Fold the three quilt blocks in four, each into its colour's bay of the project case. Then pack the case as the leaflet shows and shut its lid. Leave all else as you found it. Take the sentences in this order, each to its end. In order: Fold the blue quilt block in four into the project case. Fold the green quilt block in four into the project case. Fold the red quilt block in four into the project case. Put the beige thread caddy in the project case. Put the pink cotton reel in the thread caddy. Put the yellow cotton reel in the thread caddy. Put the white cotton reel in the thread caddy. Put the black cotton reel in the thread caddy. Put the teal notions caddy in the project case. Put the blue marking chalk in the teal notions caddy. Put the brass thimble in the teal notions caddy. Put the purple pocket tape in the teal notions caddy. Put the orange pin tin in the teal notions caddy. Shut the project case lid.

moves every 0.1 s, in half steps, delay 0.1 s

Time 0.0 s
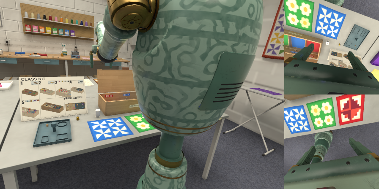C518 R554537506500600500584500555110e626475503 L441545495500600500416500445110e463516431

hold
E497510
E490534
E481563
E476580
E478575
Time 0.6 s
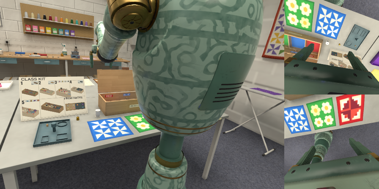C518 R554537506500600500584500555110e626475503 L441545495500600500416500445110e463516431

E486550
hold
hold
hold
hold
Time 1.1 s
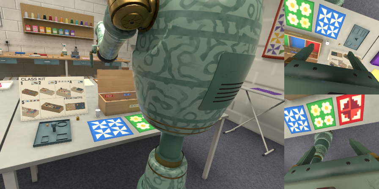C518 R554537506500600500584500555110e626475503 L441545495500600500416500445110e463516431

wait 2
L503498495500506500500e490504493
L507498490500516500494e475508484
L513498484500524500500e448508470
R499498497 L517500478500530500496e444506465
L519502474498534499500e454504468
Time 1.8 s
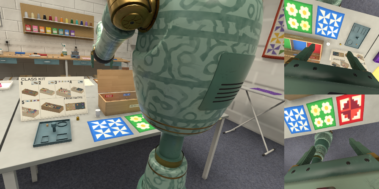C518 R554537506500600500584500555110e626475503 L443545493499600500411500454104e458517428

L521500475499536497497e463502473
L523500477499536497500e464502474
L520500477499534497496e468498476
L520498477498534499500e469496477
L520498477500536500496e470494480
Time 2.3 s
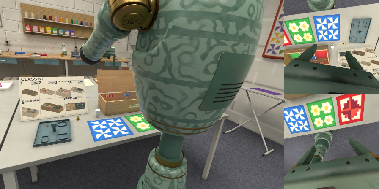C518 R554537506500600500584500555110e626475503 L448545487500600500401500484093e447518420

L520498477500536500500e473494480
L520496477499534497496e476492482
L520498477499534497500e478492483
L520500477500534500496e479494484
L518498476500534500500e478492486
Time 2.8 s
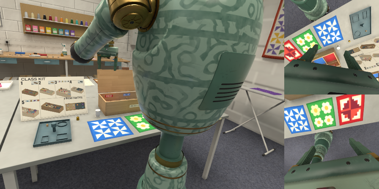C518 R554537506500600500584500555110e626475503 L453545481500600500401500516085e440517415

L520498477498534499496e480490487
L520498477498534499500e482490488
L520498477500534500496e484490487
L520498477500534500500e483490489
L519498479500534500497e485488490
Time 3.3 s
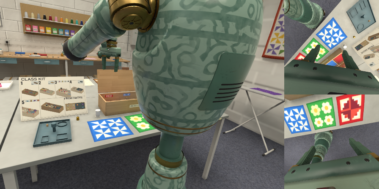C518 R554537506500600500584500555110e626475503 L459545475500600500411500547073e435515411

L520500480498534499500e485488490
L519498479498534499496e487488491
L520498477498534499500e487490491
L520498477500534500496e487488491
L520500477500534500500e487488491
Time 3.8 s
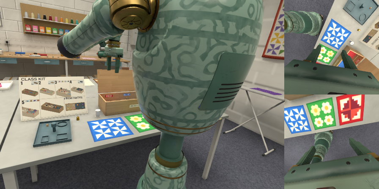C518 R554537506500600500584500555110e626475503 L464544469500600500431500572066e432512409

L517500478500534500500e487488491
L515498481499528497500
L512498486498520499500
L507500493
L502500497500502500503
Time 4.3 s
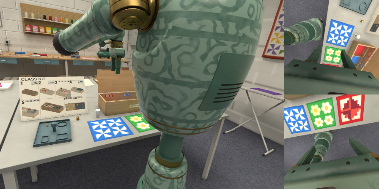C518 R554537506500600500584500555110e626475503 L468544464500600500453500588062e429510407

hold
L500498500500500500495
hold
hold
hold
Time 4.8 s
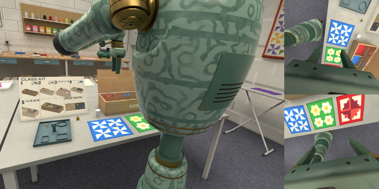C518 R554537506500600500584500555110e626475503 L468544464500600500454500589060e429510407

hold
R498500496499502502500
R492500490495504504500
R488500482489506505500
R484502477487508506500
R477502470483510508500
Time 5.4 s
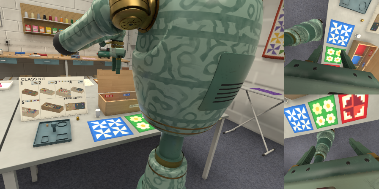C518 R552537503497600495586505552110e625476503 L468544464500600500454500589060e429510407

R471500464479514510500e493506503
R466496456475518512500e495502504
R461492450470522514500e495506504
R454488446464526515500e493516503
R449480443458528516500e491516503
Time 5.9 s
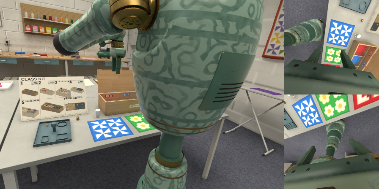C518 R543537492485595474591524534110e623477504 L468544464500600500454500589060e429510407

R446474440452532514500e491514503
R440466442449536512500e492518504
R434454444443542510500e491524503
R429442448437546509500e491524503
R428432457431548507500e489522502
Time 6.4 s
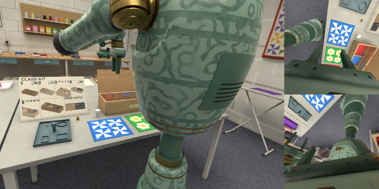C518 R527527477462573444591538487110e620482505 L468544464500600500454500589060e429510407

R427426469426550504500e492528502
R425418487419552499500e490530501
R424416503412552495500e490532501
R425414523405552492500e488532500
R429420542401552487500
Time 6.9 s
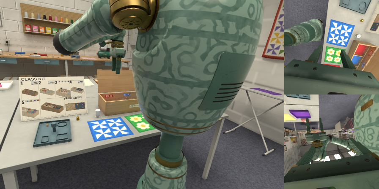C518 R507507473432527432571505430110e617488506 L468544464500600500454500589060e429510407

R434430564396552484500
R439446582391552481500 L501500498
R442464596387550479500
R444486604385548475500
R445514605386546470500
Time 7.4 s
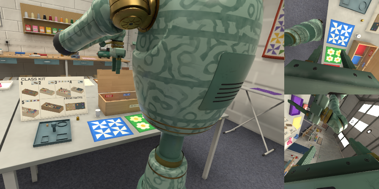C518 R490493493407488465531424443110e614498505 L468544464500600500454500589060e429510407

R449540596391546466500
R453562575398544462500
R460576550408540458500e462518504
R469586525420536454500e457518503
R480592501429530451500e457512503
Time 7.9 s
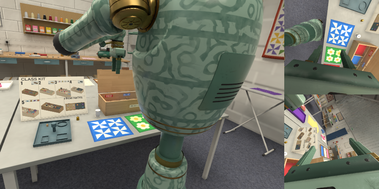C518 R477507513401510508492404527110e605503506 L468544464500600500454500589060e429510407

R490590486438528449500e456502505
R501588472445524449500e456498505
R512582460450522448500e457498503
R522574452458520448500e457496503
R531566449465518448500e457494503
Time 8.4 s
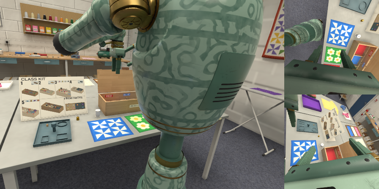C518 R477530507419558511468442575110e594504507 L468544464500600500454500589060e429510407

R538556446470514447500e458494501
R542546446476510449500e460494500
R546536451481508452500e462494499
R547528454486506455500e464494500
R545518460490504457500e465492499
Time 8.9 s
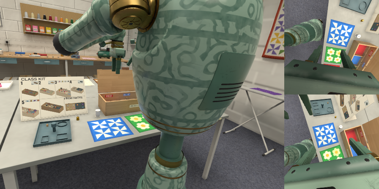C518 R487543493454589501460479589110e584504507 L468544464500600500454500589060e429510407

R544512466495502461500e466492497
R539506473499500466500e471492497
R535502475500498471500e473494497
R531498482500498474500e476494496
R526498486501498477500e478494497
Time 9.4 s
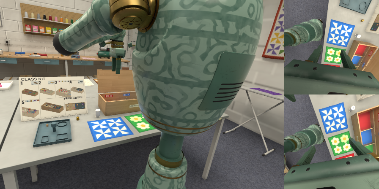C518 R498545485483599497457495590110e576502506 L468544464500600500454500589060e429510407

R522498488503496481500e482496498
R518496490503496485500e485496497
R513494494503498488500e488496500
R509496497503498492500e491498499
R507498497502498494500e494498498
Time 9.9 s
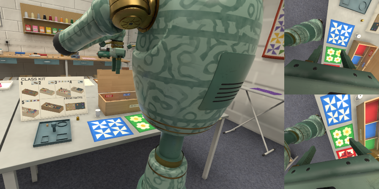C518 R503545483498600499454500589110e572501506 L468544464500600500454500589060e429510407

R504498498
hold
hold
hold
B502501500
B507504500
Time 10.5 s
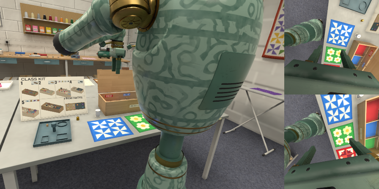C518 R503545483500600500454500589110e571501506 L468544464500600500454500589060e429510407

B512507500
B516510500
B520512500
B523514500
B524514500
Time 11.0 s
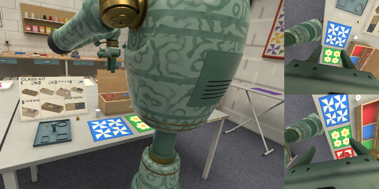C518 R495544487500600500454500589110e564501509 L460544468500600500454500589060e422510410

B525515500
B525515500
B523514499
B520512500
B516509500
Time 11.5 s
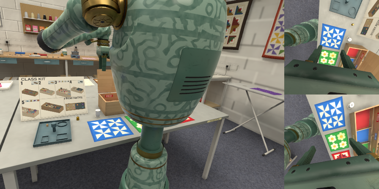C518 R481545493500600500454500589110e551501516 L446544475500600500454500589060e409510417

B511506500
B506504500
hold
hold
hold
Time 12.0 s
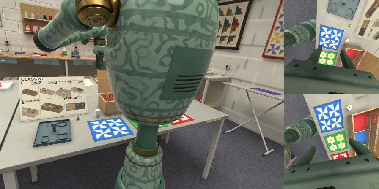C518 R477545495500600500454500589110e545501518 L442544477500600500454500589060e403510419

hold
hold
hold
hold
hold
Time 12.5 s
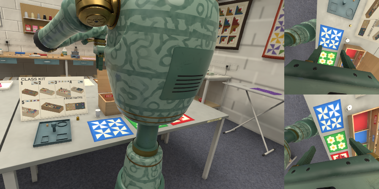C518 R477545495500600500454500589110e545501518 L442544477500600500454500589060e403510419

R501504498 L501504498e496496499
R500512500e501492506 L500512500e488490500
R500520500e501490510 L500520500e484490502
R500526500e501500510 L500526500e486500503
R501534498e500514507 L501534498e487510501
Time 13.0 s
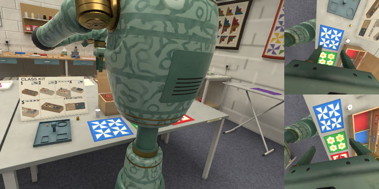C518 R478548495500600500454500589110e545500519 L442548477500600500454500589060e402508419

R501542498e500522507 L501542498e490516501
R500548500e498528506 L500550500e490524501
R500550500e498532506 L500550500e492528502
R500546500e498532506 L500546500e493530503
R501542498e498530506 L500540500e493530503
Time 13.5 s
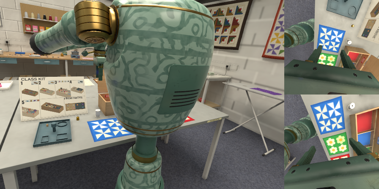C518 R477560495500600500454500589110e545506521 L442560477500600500454500589060e399514420

R501540498e498532506 L501540498e493530503
R500542500e498532506 L501542498e493530503
R500540500e498532506 L500540500e493530503
R500538500e498532506 L500538500e494530506
R501540498e498534506 L501540498e494532506
